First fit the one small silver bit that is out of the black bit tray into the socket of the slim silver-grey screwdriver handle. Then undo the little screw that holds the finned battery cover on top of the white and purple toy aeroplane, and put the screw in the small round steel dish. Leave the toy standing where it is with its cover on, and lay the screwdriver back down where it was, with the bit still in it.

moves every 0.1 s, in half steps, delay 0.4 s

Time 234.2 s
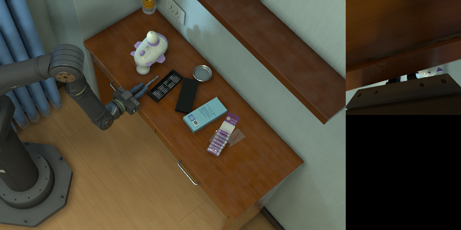C564 R490924495570511571429500570015

hold
R499500497
R496498495
R492496493
R488494489
R484490484499498497500
R481482480497494496500
R484472484495484493500
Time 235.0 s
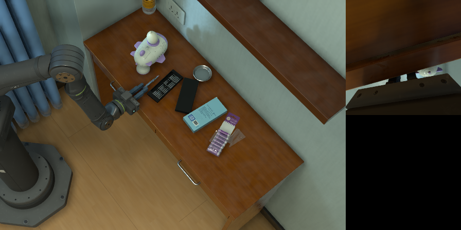C564 R490924494570511571429500570015

R490458490489472487500
R497448496481458476500
R499442497476444466500
R498446499471436461500
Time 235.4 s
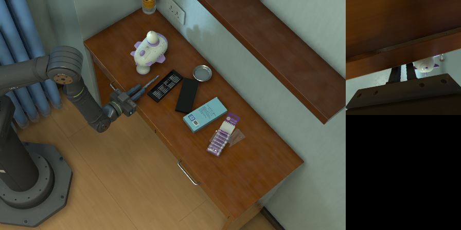C564 R486921491568511572427502569015

R497444498466430454500
R497444496465424448500
R497444496465424448500
R499446502465426448500
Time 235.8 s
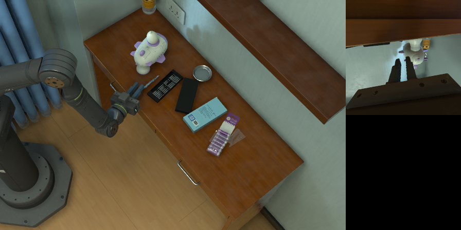C564 R485911490547511588413522544015

R499444506466428447500
R500452516466428447500
R502460533466430447500
R504474546464430446500
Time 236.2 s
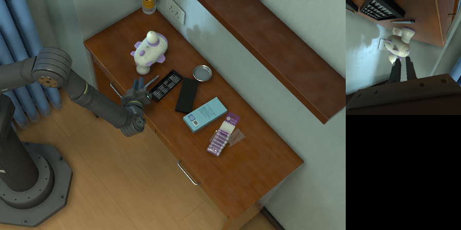C564 R484899489503526596420558486015

R506486551463432447500
R506496556463432447500
R507500554463434447500
R506500556461436446500
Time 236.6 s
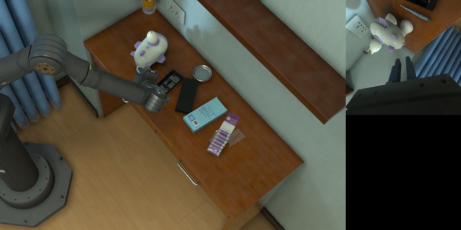C564 R485889493471555578469572438015

R507502557460438448500
R509502553463448455500
R511504554467456461500
R513508546475468470500
